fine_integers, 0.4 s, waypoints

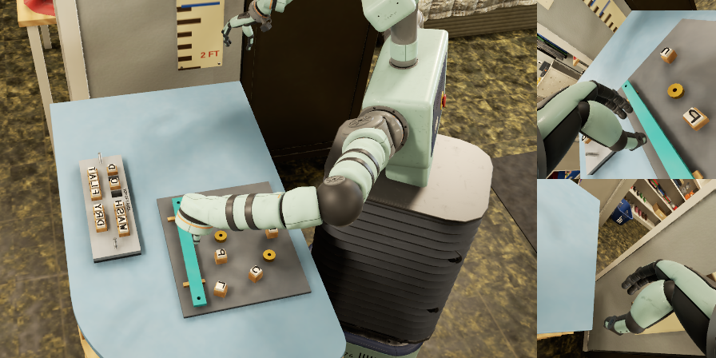R 542 -171 163, 0 1 -100, 100 0 0, 47, tips 12 10 104, 17 70 105, 4 69 105. L 415 477 107, 1 1 -100, -56 83 0, 34, tips 13 -16 105, 17 -63 105, 3 -63 105. Base. Camera 41 1379 1308, 16 -67 -72, -95 -31 8
54190,-17096,16325,-22206,-22119,-24,4712,1231,965,10438,1745,6952,10543,367,6921,10534,41514,47692,10712,-9096,29987,111,3396,1290,-1609,10474,1726,-6255,10517,305,-6274,10530,0,0,0

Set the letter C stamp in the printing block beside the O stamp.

54198,-17107,16323,-22208,-22118,-24,4630,1247,984,10436,1739,6878,10498,372,6886,10491,34811,47779,10597,-1635,31351,104,3415,1300,-1623,10475,1725,-6275,10520,306,-6281,10526,0,-1,3
